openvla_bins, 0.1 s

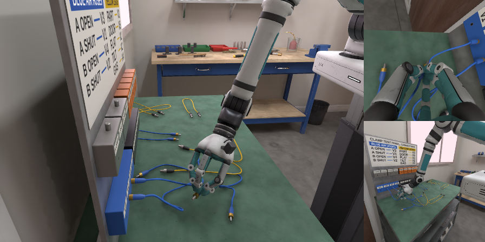R 48 178 618, -42 89 -16, -64 -16 75, 5, tips 0 -9 144, 9 -3 144, 4 7 143, -4 14 146, -11 -7 146. Base. Camera 520, 1 -90 -45

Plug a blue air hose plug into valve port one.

125 128 120 129 134 139 0 128 125 130 133 126 130 131 132 130 126 131 131 123 126 131 128 128 128
